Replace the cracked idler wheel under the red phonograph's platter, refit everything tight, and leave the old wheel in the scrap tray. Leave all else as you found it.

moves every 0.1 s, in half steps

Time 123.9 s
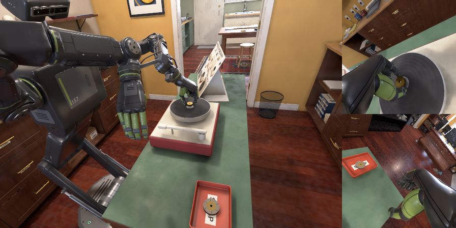C533 R472572352500600500511500401060t515509624i521584625m504584625r487584622l473583611e417504326 L513600430500600500400500498012t515472624i515434625m506455563r490458556l478459551e475542506

L498500502500542500500
L498500502500564500500i501507498e475504546
L498500502500580500500t499490498i501509498
L498498502498582500500t499489497i502511497r500499500l500499500e472498543
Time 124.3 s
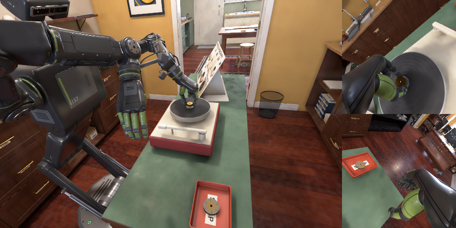C533 R472572352500600500511500401060t515509624i521584625m504584625r487584622l473583611e417504326 L513600431500600501410500543012t517472624i515434625m506455563r490458556l478459551e470543515

L498500502498578500500t498487497i502513497m500500499
L498500502500574500500t499485496i503515496
L498498502500572500500t499484495i503516495
L500500502500572500500r500500499
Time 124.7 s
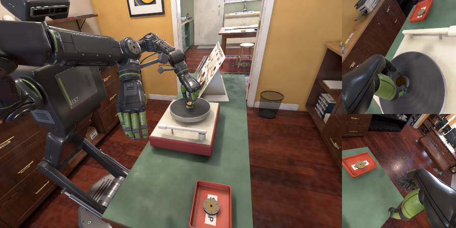C533 R472572352500600500511500401060t515509624i521584625m504584625r487584622l473583611e417504326 L513600431500600501442500581011t517471624i515434625m506455563r490457556l478458551e467544519

L500500502500572500500
L498500502500578500500e521536473
L498500502500584502500
L498500502500562502500
